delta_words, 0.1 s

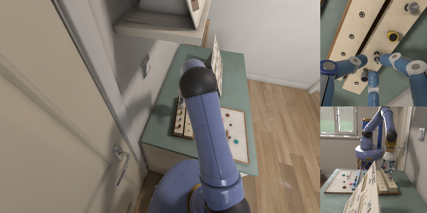R 149 676 524, 0 100 0, -98 0 19, 23, tips 0 -19 146, 17 9 147, -17 9 146. Base. Camera 783, 0 80 60, 100 0 0

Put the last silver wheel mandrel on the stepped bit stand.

R right 31 up 12 away 4 cw 1 open 2t500499500i501501500m499501500 B500500500
